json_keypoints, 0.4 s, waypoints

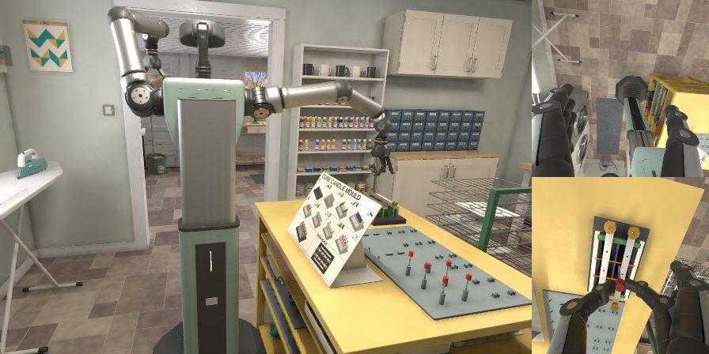R 76 -854 1048, 0 0 -100, 26 -97 1, 8, tips 0 -15 145, 23 77 145, 0 11 146, -23 84 143. L 506 223 1437, 0 0 -100, 0 -100 0, 126, tips 0 76 145, 23 -74 147, 0 -74 147, -23 -74 147. Base. Camera -1281 77 1432, 93 -24 -26, -24 -97 3
{"right": {"points": [75.2, -853.0, 1168.2, 71.8, -839.8, 1048.1, 79.2, -867.3, 1048.3], "thumb": [0.0, -14.7, 144.5], "index": [23.0, 77.5, 145.4], "middle": [0.0, 11.4, 146.2], "ring": [-23.0, 84.2, 143.0]}, "left": {"points": [506.0, 222.5, 1556.6, 505.9, 149.7, 1436.5, 506.0, 295.8, 1436.7], "thumb": [0.0, 75.7, 144.9], "index": [23.0, -74.1, 146.5], "middle": [0.0, -74.1, 146.5], "ring": [-23.0, -74.1, 146.5]}, "base": [0.0, 0.0, 0.000]}

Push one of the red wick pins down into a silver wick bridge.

{"right": {"points": [93.9, -869.2, 1151.6, 91.9, -860.7, 1031.5, 96.3, -880.2, 1031.7], "thumb": [0.0, -4.2, 140.6], "index": [23.0, 77.4, 145.5], "middle": [0.0, -3.9, 139.5], "ring": [-23.0, 87.7, 140.8]}, "left": {"points": [504.4, 223.4, 1557.3, 504.6, 150.4, 1437.3, 504.6, 296.5, 1437.3]}, "base": [-0.4, 0.2, 0.000]}
